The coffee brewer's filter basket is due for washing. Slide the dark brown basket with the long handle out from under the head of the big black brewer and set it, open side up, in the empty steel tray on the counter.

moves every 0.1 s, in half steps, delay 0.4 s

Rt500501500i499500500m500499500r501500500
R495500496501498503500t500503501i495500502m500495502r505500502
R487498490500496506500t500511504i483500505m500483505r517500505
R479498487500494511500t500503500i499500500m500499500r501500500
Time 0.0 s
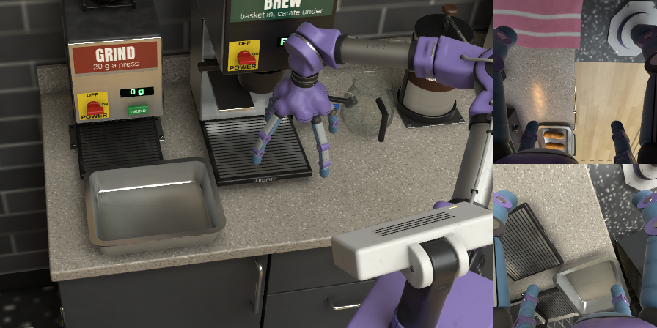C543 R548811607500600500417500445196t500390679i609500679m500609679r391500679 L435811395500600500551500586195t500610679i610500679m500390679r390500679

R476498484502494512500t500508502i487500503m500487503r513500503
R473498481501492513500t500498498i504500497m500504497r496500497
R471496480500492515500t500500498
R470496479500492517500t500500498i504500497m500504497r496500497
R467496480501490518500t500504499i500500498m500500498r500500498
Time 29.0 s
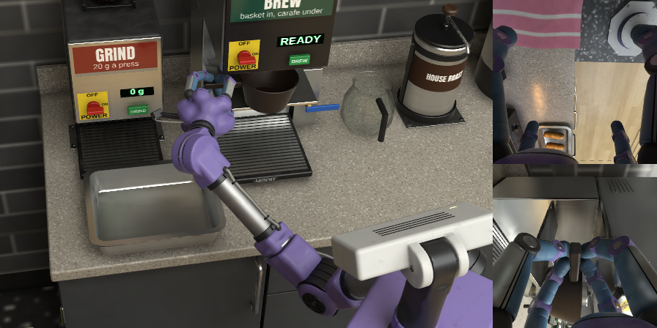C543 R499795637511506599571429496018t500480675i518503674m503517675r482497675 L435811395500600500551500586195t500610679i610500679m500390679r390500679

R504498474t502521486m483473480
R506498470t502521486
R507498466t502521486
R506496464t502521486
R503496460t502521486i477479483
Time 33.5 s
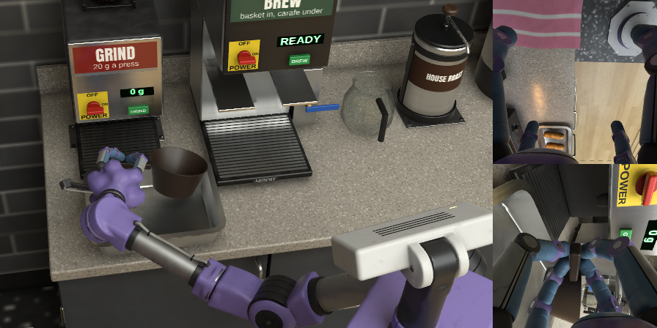C543 R448835606502529596579441517018t500481675i517503674m502518675r482497675 L435811395500600500551500586195t500610679i610500679m500390679r390500679

R500510500t503522485
R500506500t503522485
Rt503522485
Rt503522485
R500498500t503522485
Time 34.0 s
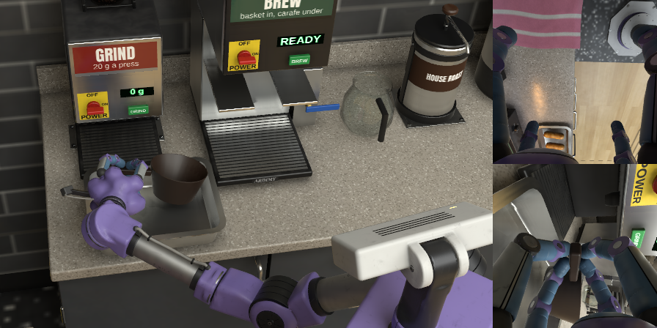C543 R448840606502529596579441517018t500481675i517503674m502518675r482497675 L435811395500600500551500586195t500610679i610500679m500390679r390500679

Rt503522485
R500502500t503522485
R500506500t503522485
R500512500t503522485
R500516500t503522485
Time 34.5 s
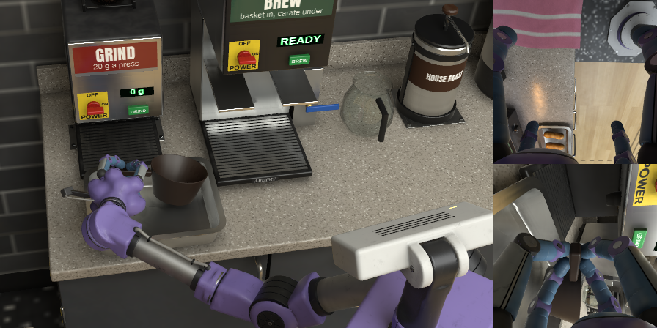C543 R448841606502529596579441517018t500481675i517503674m502518675r482497675 L435811395500600500551500586195t500610679i610500679m500390679r390500679

R500518500t503522485
R500518500t503522485
R500518500t503522485
R501516498t503522485
R501514498t503522485
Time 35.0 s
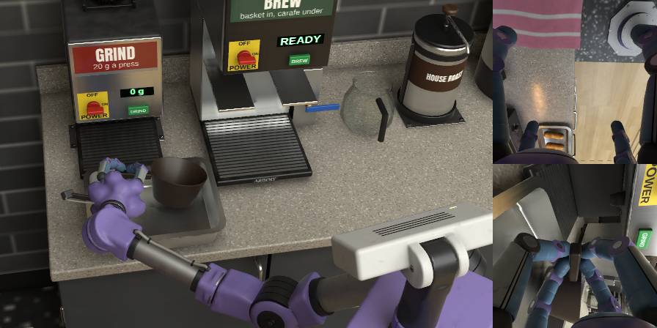C543 R448844606502529596579441517018t500481675i517503674m502518675r482497675 L435811395500600500551500586195t500610679i610500679m500390679r390500679

R500512500t503522485
R500510500t503522485
R502508501t503522485m480472478
Rt503522485r526520481
Rt503522485
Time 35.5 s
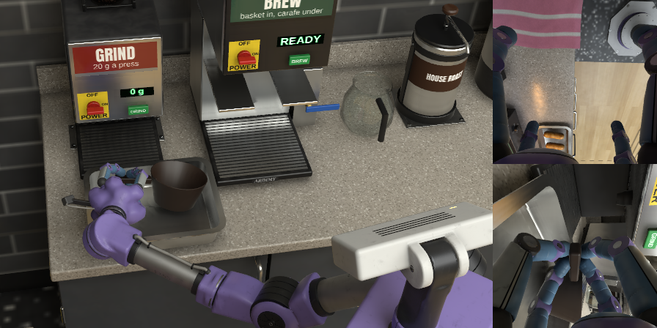C543 R448847606502529596579441517018t500481675i517503674m502518675r482498675 L435811395500600500551500586195t500610679i610500679m500390679r390500679

Rt503522485
Rt503522485
Rt503522485
R500502500498500504500t502517489i480487487m487476483r521512486
R500498500t501506497i494496497m496492496r507504497
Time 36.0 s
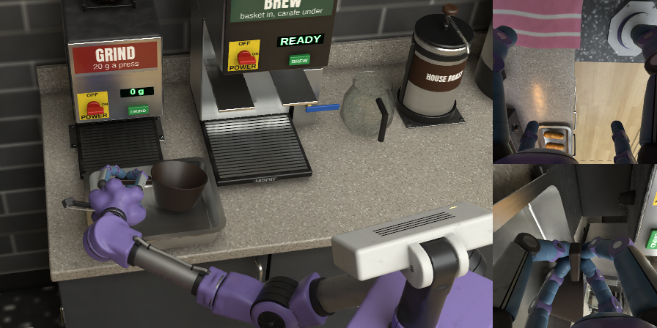C543 R448849606502529596579440516018t500480675i518503674m503518675r482498675 L435811395500600500551500586195t500610679i610500679m500390679r390500679

R498494499t500499500i501500500m500501500r499500500
R498496499497498501500t500499500
R498498499496498500500
R498502499494498498500i500499500m499501500r499502500
R498504499493496497500t500500499i500498500
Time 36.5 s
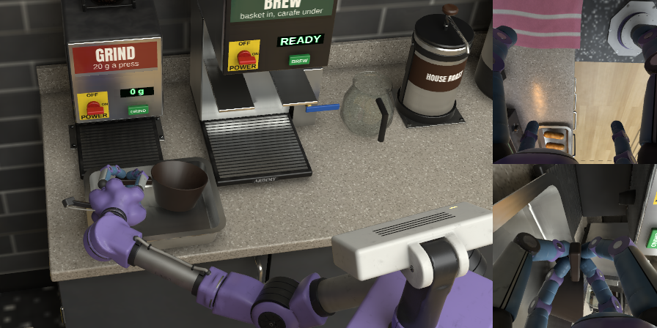C543 R448849606502529596579441517019t500480676i518504675m504518675r482497675 L435811395500600500551500586195t500610679i610500679m500390679r390500679

R498504499493496497500m498500500
R498504499492496499500i501498500m498501500r500502499
R498506499490496498500i501497500
R498506499491494496500r501503499
R498508499491494496500
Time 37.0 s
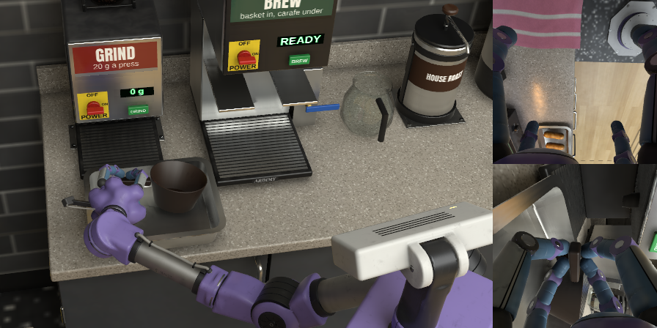C543 R447849606500534594578441521023t500477676i519505675m504520675r479497675 L435811395500600500551500586195t500610679i610500679m500390679r390500679

R498508499489494495500r501503499
R498508499488494497500
R498508499488494497500t500501499i500498499
R498510499486494497500m498500500
R496508498487494495500t500501499i501498500m497501500r500502500
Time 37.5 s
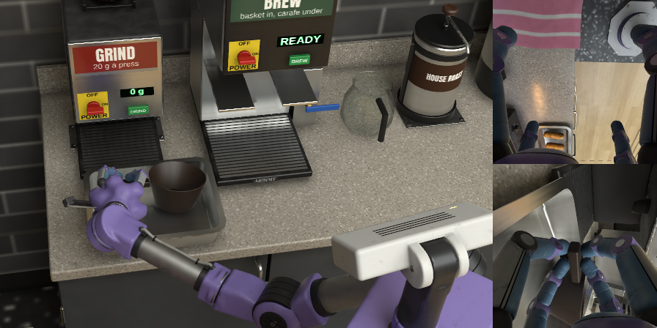C543 R447851605497541591575441530025t500477676i521503675m503521675r479498675 L435811395500600500551500586195t500610679i610500679m500390679r390500679

R498508499489496495500
R498510499488496497500
R497508501488494497500
R497508501488494497500t500501499i501499500r500501500
R497508501488494497500t500501498m497499499
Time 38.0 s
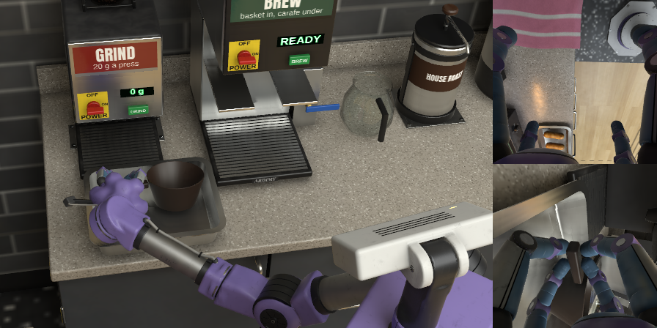C543 R446853605494551586571442540027t500476676i521502674m504522675r479499675 L435811395500600500551500586195t500610679i610500679m500390679r390500679

R498508499488494497500i501500500
R500508500490496498500m496500500
R499508502490496498500r499500499
R497508501490496498500t500503498m495501501
R497508501492496499500t500504497
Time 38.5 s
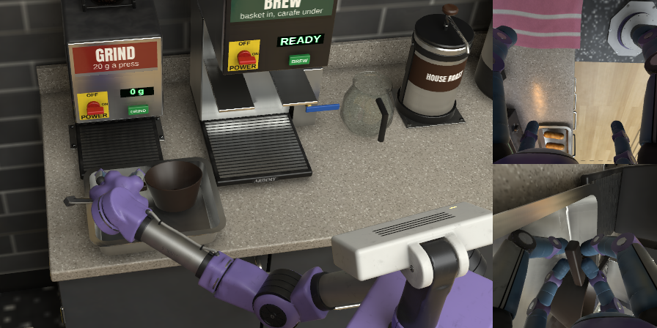C543 R445856605491559580567444548029t500474676i522502674m504522675r478499675 L435811395500600500551500586195t500610679i610500679m500390679r390500679

R500508500492498499500t500505497i500501500r499499500
R500506500494498500500t500506497m494501502r500499501
R499504502496498500500t500497502i505498503m493506504r494501504
Rt500500501i500497501m494501502r500502501
Rt500504499i495497498m495495499r505502498
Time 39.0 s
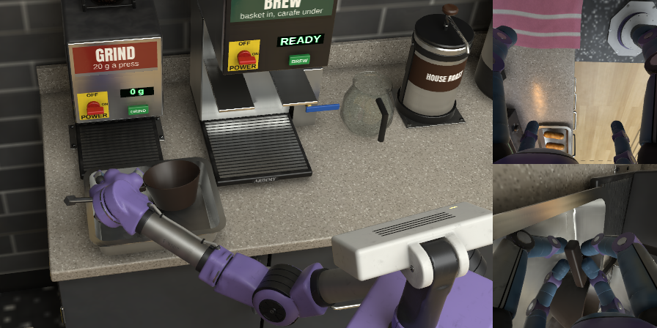C543 R445858605490565576564446555030t500473676i523502675m505523674r477499674 L435811395500600500551500586195t500610679i610500679m500390679r390500679

Rt500504498i495499498m496495498r505501498
Rt500502499i499500500m496499500r500500499
R501502498t500501499i501500500m498500500r499500500
Rt500500501m499500500
R502502496t500498500i503500500m500502500r498500500
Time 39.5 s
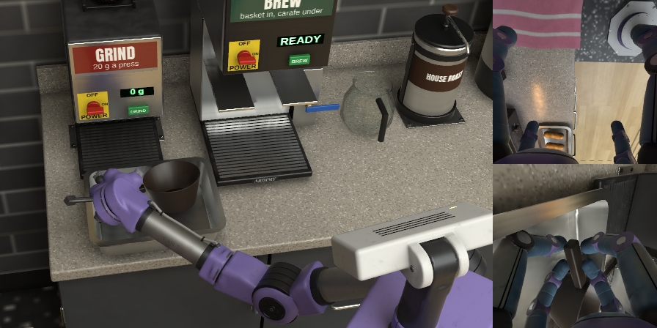C543 R445858605490566574563446556035t500470678i524500676m504524676r476500676 L435811395500600500551500586195t500610679i610500679m500390679r390500679

R502500496t500498499i503500500m499503500r497500500
R503500497t500499499
R503500497t500498500i503500501m499504501r497500501
R503500497t500497500i504499500m499504500r497501500
R503500497m499504500
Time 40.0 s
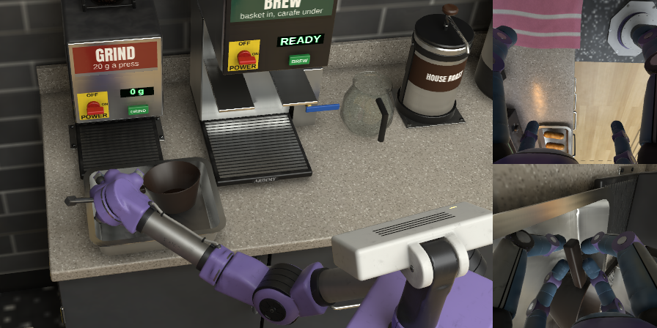C543 R445858604490566574563447556037t500468678i525501676m505525675r475500676 L435811395500600500551500586195t500610679i610500679m500390679r390500679

R503500497t500497500i507499501m497508502r494501501
R505500498t500497501i507500502r493500502
R505500498t500496501i508500502m497507502r492500502
R506500496i506500502m498505502r494500502
Rr496500501
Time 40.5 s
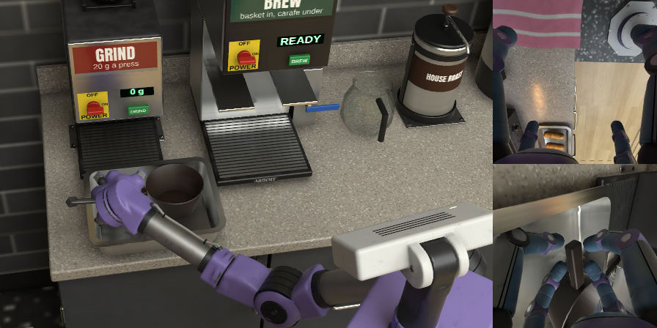C543 R446858603490567574563447557046t500465678i530500676m504530676r470500676 L435811395500600500551500586195t500610679i610500679m500390679r390500679

hold
hold
R502496496
R502492494
R502488490
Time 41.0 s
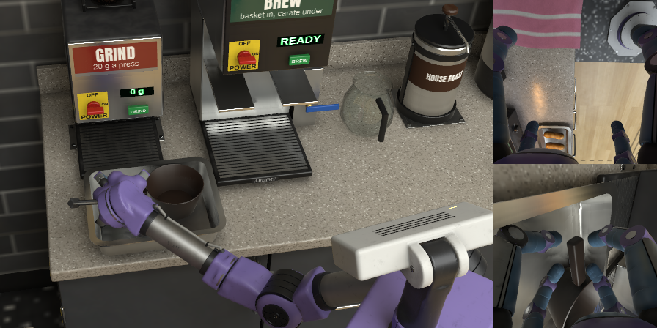C543 R447858602489567574563447557059t500461679i539500678m501539679r461500678 L435811395500600500551500586195t500610679i610500679m500390679r390500679

R501486487
R502480486
R502478484
R502474484
R502472484t500496500i504500500m500504500r496500500
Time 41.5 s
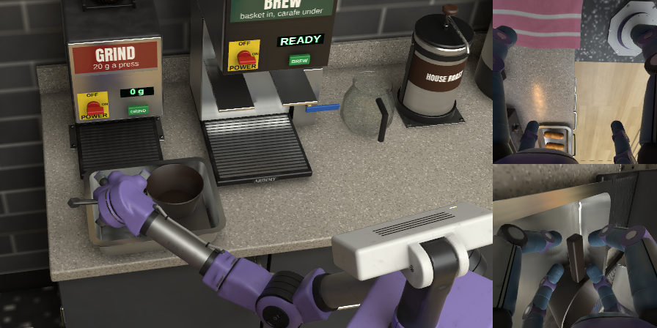C543 R447857601489567574563447557059t500461679i539500679m501539679r461500679 L435811395500600500551500586195t500610679i610500679m500390679r390500679

R503466486
R503464486t500494500i506500500m499506500r494500500
R505460489
R506460491t500494500i506500500m500506500r494500500
R508458497
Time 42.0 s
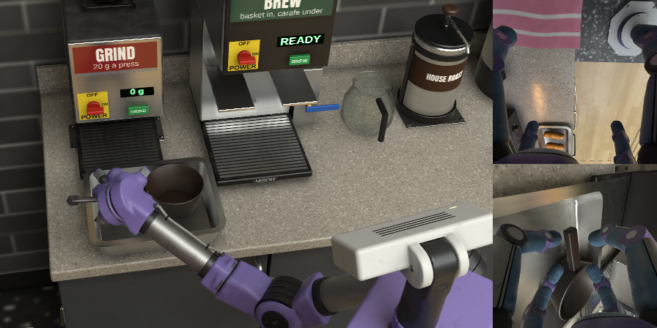C543 R448851597489567574563447557060t500460679i540500679m501540679r460500679 L435811395500600500551500586195t500610679i610500679m500390679r390500679

R510458497t500494500i506500500m500506500r494500500
R510458497
R510458497t500495500i506500500m500506500r494500500
R509458499
R508458501t500495500i506500500m500506500r494500500
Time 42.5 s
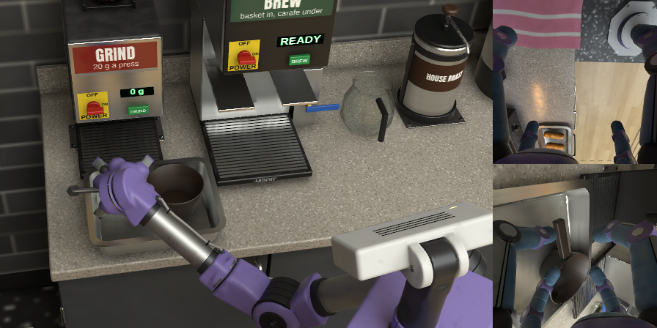C543 R450839594489567574563447557077t500451679i548500679m500548679r452500679 L435811395500600500551500586195t500610679i610500679m500390679r390500679

R508460501t500496500
R510462502t500494500i506500500m500506500r494500500
R510464502
R508466501t500495500i506500500m500506500r494500500
R506468500t500496500
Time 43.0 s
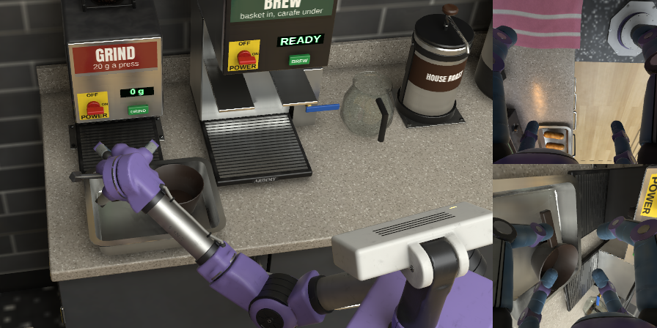C543 R452828594489567574563447557092t500444679i556500679m500555679r444500679 L435811395500600500551500586195t500610679i610500679m500390679r390500679

R506470500t500494500i506500500m500506500r494500500
R506474500m500505500
R504480502t500495500i506500500m500506500r494500500
R502484501t500496500i505500500m500505500r495500500
R502488501
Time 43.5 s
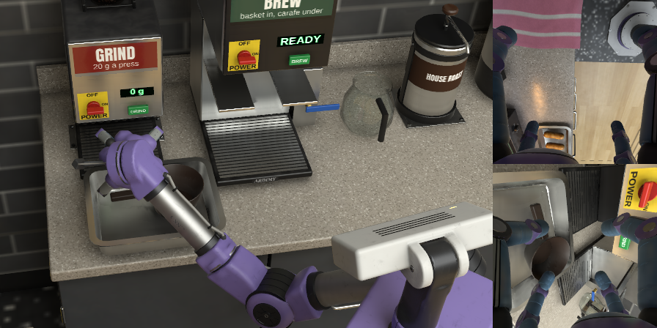C543 R454819594489567574563447557106t500437679i563500679m500562679r437500679 L435811395500600500551500586195t500610679i610500679m500390679r390500679

hold
hold
R500500500
hold
hold
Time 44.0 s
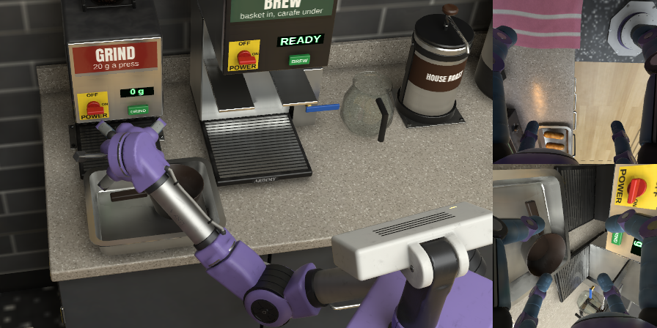C543 R455815594489567574563447557119t500431679i569500679m500569679r431500679 L435811395500600500551500586195t500610679i610500679m500390679r390500679

hold
hold
hold
hold
hold
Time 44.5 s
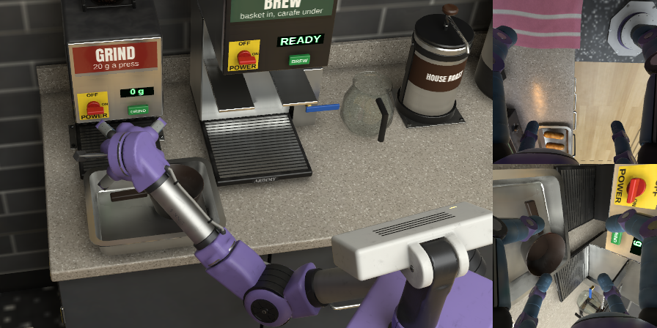C543 R455815594490567574563447557119t500431679i570500679m500570679r431500679 L435811395500600500551500586195t500610679i610500679m500390679r390500679

hold
hold
hold
hold
hold
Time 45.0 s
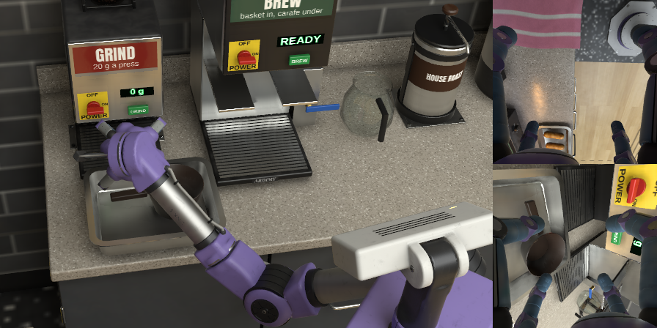C543 R455815594490567574563447557119t500431679i570500679m500570679r431500679 L435811395500600500551500586195t500610679i610500679m500390679r390500679

hold
hold
hold
hold
hold
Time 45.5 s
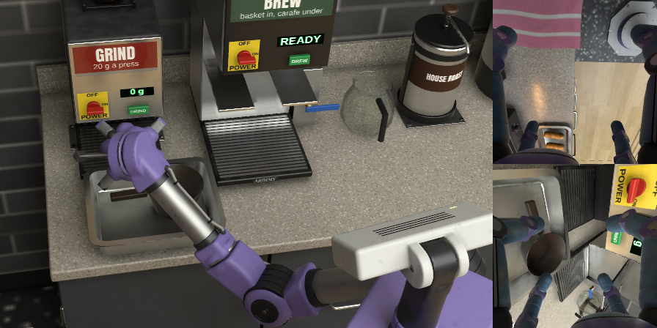C543 R455815594490567574563447557119t500431679i570500679m500570679r431500679 L435811395500600500551500586195t500610679i610500679m500390679r390500679

done
